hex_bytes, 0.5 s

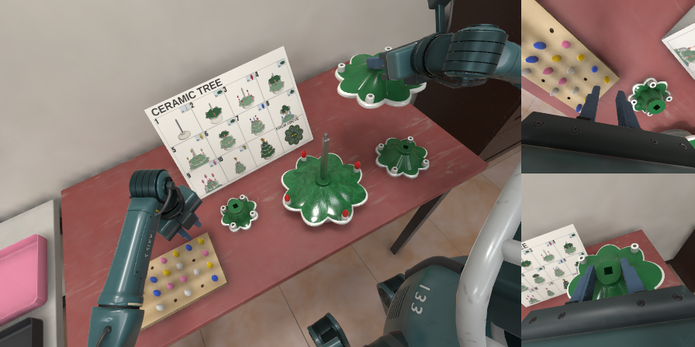R 201 380 520, -28 53 80, 94 0 33, 42. L -266 614 268, 0 100 0, 56 0 83, 28. Base. Camera 1518, -12 82 56, 99 15 0

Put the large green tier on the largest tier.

70542764785B8147C9B61800800800800800800BEE800800800
